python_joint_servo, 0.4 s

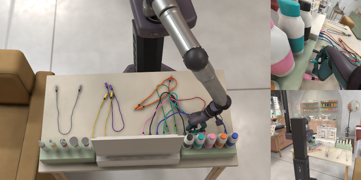R joints -11 90 23 70 98 -67 12, 556 87 837, 36 -9 -93, -24 -97 0, 1, tips 16 35 106, 19 56 108, 6 45 63, -10 43 55, -22 42 50. Torso joints 914. Base. Camera 1097 -319 2581, -44 8 -90, 22 98 -1
arm.servo_j([-0.192, 1.578, 0.409, 1.221, 1.703, -1.165, 0.206])
arm.gripper.move(0.001)
arm.move_thumb(0.016, 0.035, 0.106)
arm.move_index(0.019, 0.056, 0.108)
arm.move_middle(0.006, 0.045, 0.063)
arm.move_ring(-0.010, 0.043, 0.055)
arm.move_little(-0.022, 0.042, 0.050)
torso.move(0.914)
base.move(0.000, 0.000, 0.000)

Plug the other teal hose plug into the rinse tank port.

arm.servo_j([-0.190, 1.582, 0.408, 1.222, 1.700, -1.161, 0.209])
arm.gripper.move(0.000)
arm.move_thumb(0.021, 0.056, 0.093)
arm.move_index(0.023, 0.037, 0.094)
arm.move_middle(0.006, 0.045, 0.062)
arm.move_ring(-0.011, 0.043, 0.055)
